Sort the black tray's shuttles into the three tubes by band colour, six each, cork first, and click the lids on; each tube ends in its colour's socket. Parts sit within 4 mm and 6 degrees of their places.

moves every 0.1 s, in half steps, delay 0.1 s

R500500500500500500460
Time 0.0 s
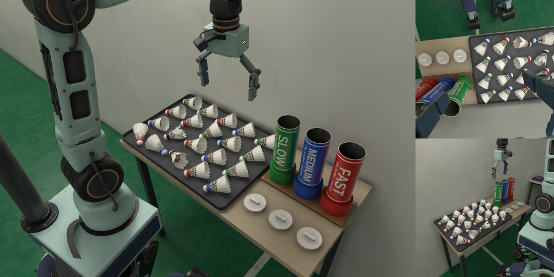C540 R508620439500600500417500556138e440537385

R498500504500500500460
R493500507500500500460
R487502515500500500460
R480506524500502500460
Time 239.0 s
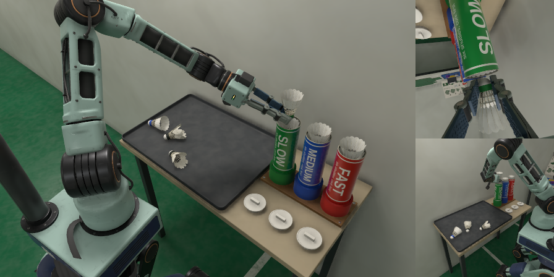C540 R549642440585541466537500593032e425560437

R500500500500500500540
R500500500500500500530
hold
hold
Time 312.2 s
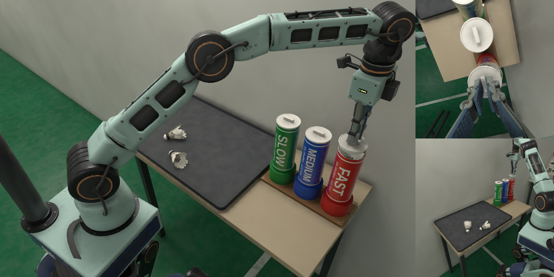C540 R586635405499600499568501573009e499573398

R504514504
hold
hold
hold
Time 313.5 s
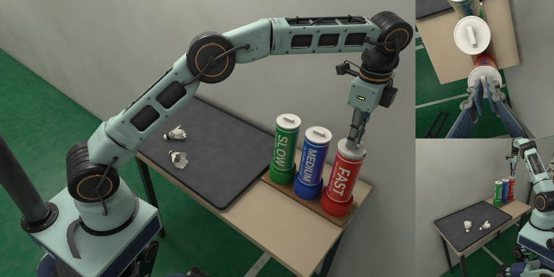C540 R586639406500600500568500573009e499573399

hold
R502508500
hold
hold
hold
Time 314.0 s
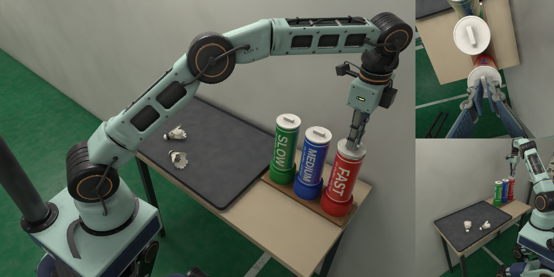C540 R586640406500600500568500573009e499573399

R500504500
R500500500
R500498498
R502496498
hold
R502500500
hold
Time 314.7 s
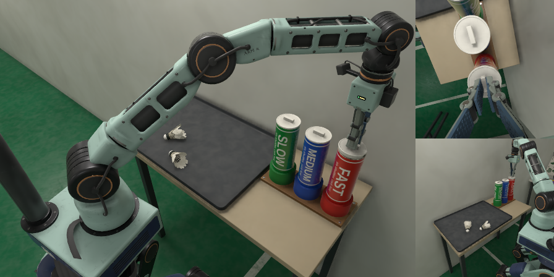C540 R587639406500600500568500573009e499573398

R500504498
R500506498
R500506500
hold
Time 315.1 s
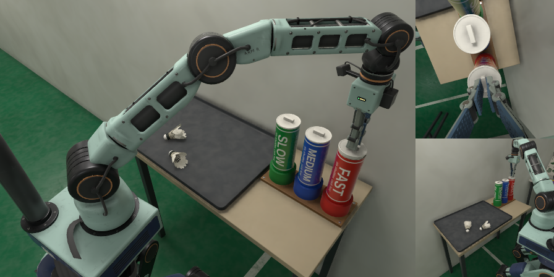C540 R587640405500600500568500573009e499573398

R500508500
hold
hold
R502506502
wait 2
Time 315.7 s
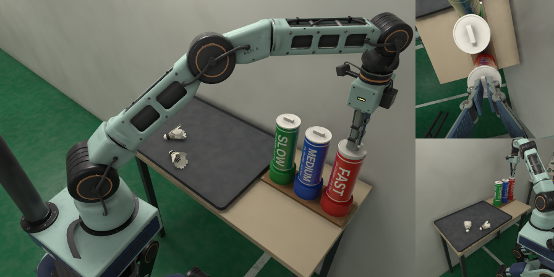C540 R587640406500600499568500573009e499573399

R502504502
hold
R502504502
R502504502
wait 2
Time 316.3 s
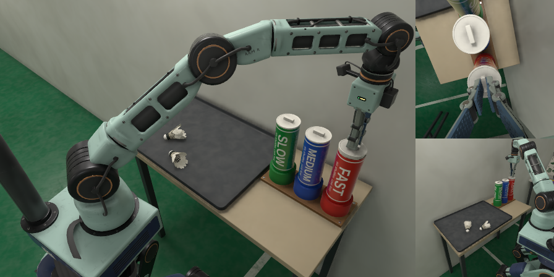C540 R587640406500600499568501573009e500574399

hold
R502502502
R502500502
R502498500
R500498500
hold
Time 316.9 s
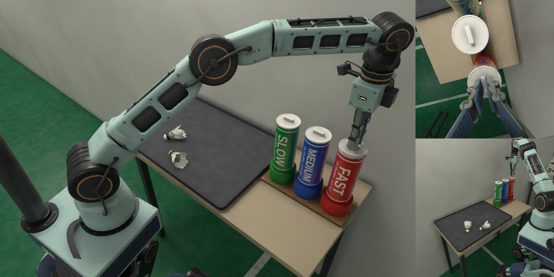C540 R587640406500600500568500573009e500574398

R500498500
hold
hold
hold
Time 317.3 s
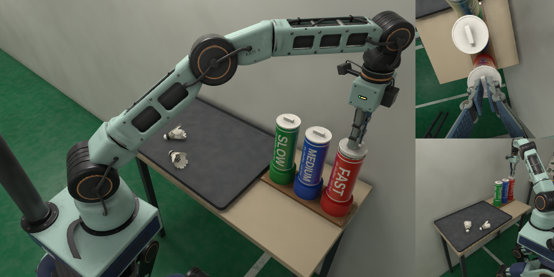C540 R587639406500600500568500573009e500574398

R498500500
R498500498
R498500498
hold
hold
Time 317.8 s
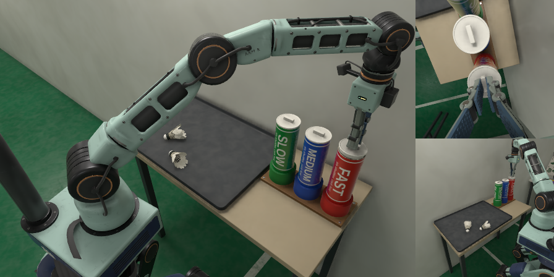C540 R587639406500600500568500573009e499574398

R500502500
R500504500
R500506502
hold
R500506500
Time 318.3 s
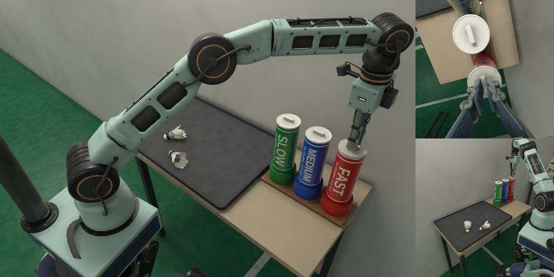C540 R587640406500600500568500573009e499573399

hold
R500506500
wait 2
R500506500
R500508500
R500510500
R500512502
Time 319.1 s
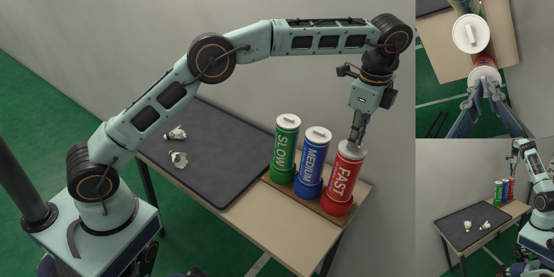C540 R587640406500600500568500573009e499573399

R500512502
R500512500
R500512500
R500512502
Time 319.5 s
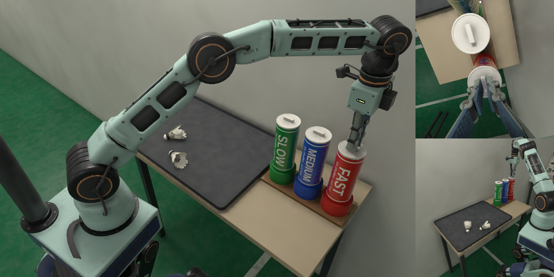C540 R587641405500600500568500573009e499573399

R500512502
R500512502
R500512500
R500514500
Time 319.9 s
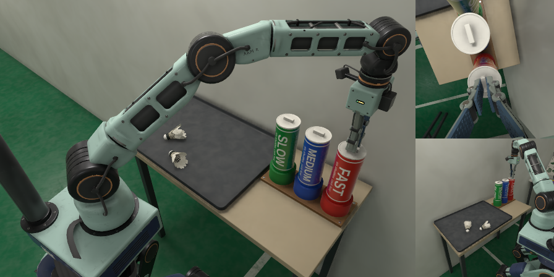C540 R587642406501600500568500573009e499573399

R500514500
R500516500
R500518502
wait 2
R500514500
R500508500
R500504500
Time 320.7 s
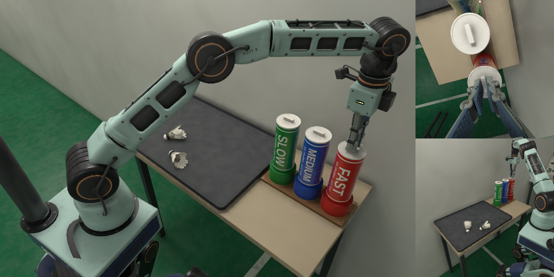C540 R587642406501600500568500573009e499573399

R500500500
R498496500
R498492500
hold
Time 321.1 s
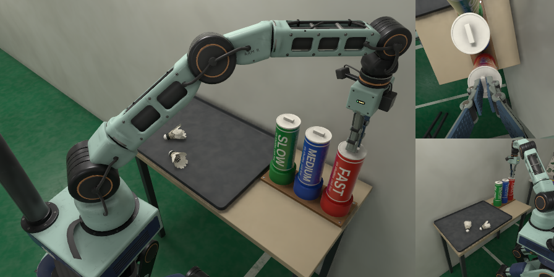C540 R587642406500600500568500573009e499573399

R500496500
R500498500500500502500
hold
hold
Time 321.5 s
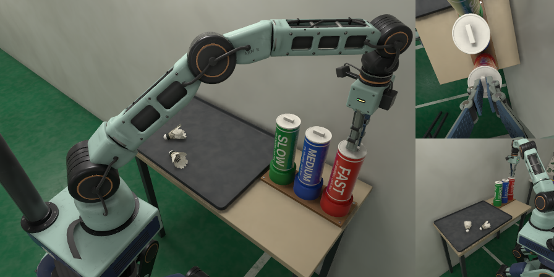C540 R587641406500600499568501573009e499574399

R500502500
R500504500
R500506500
R500506500
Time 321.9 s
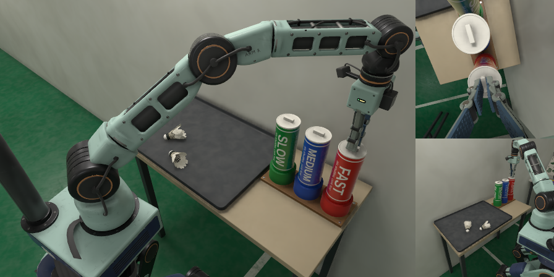C540 R587641406499600499568501573009e499574399

hold
R500502500500500500521
hold
hold
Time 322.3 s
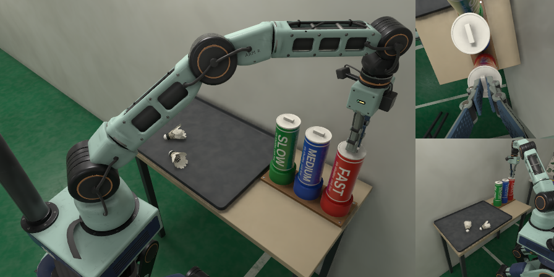C540 R587642406500600499568501573019e499574399

hold
hold
hold
R500496500
R500490500
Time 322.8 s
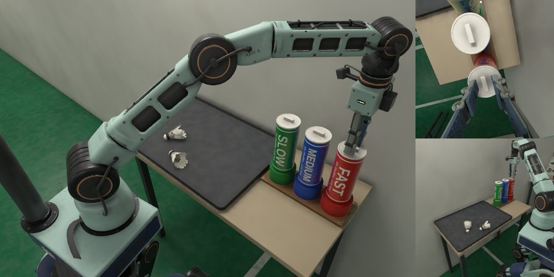C540 R587642406499600499568501573030e500574399

R498482500
R498474500
R494464498
R487456493500500500540
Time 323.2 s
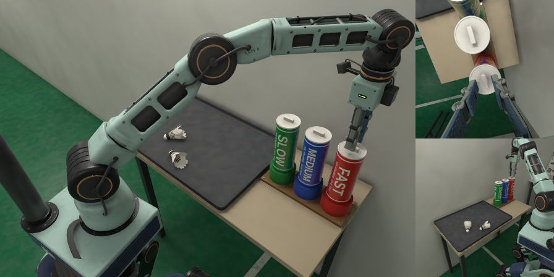C540 R586636405499600499568501573030e499573398

R475452486500500500540
R461450481500500500540
R452454476500500500540
R444458471500500500540
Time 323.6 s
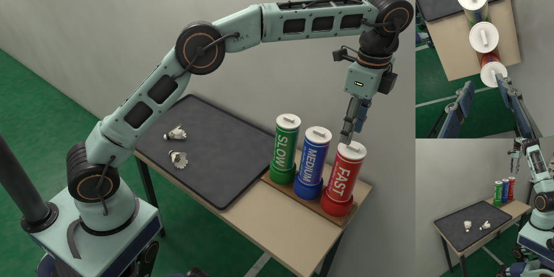C540 R579626401500600500568500573061e491563397

R441464467500500502540
R439470463500500502540
R439476465500500502540
R443480467500500500534
